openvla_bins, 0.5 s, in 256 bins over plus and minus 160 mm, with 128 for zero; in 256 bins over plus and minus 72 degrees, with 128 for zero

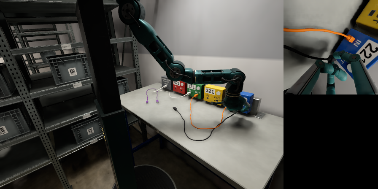R 531 90 765, 63 49 60, 54 -83 11, 23, tips 0 29 106, 13 8 150, -13 8 149. Base. Camera 479, -10 -92 -38

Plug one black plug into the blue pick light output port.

140 124 140 128 129 128 15 128 128 128 128 128 128 128 128 128 128 128 128
